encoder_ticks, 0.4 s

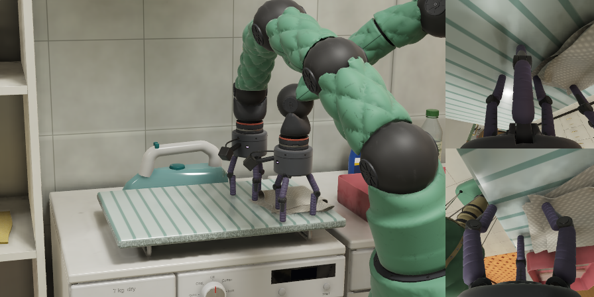R joints -37 48 23 74 -22 49 127, 482 175 73, 1 0 -100, 96 27 1, 80. L joints 3 44 15 68 -24 55 -14, 644 219 75, 0 0 -100, -44 -90 0, 61. Torso joints 246. Camera -949 758 592, 93 -28 -24, -28 -96 1
1626,2597,2304,2889,1802,2610,3497,80,2079,2548,2215,2816,1769,2678,1885,61,246

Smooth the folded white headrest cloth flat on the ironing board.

1627,2585,2311,2904,1803,2605,3499,80,2079,2547,2217,2818,1768,2674,1887,61,246
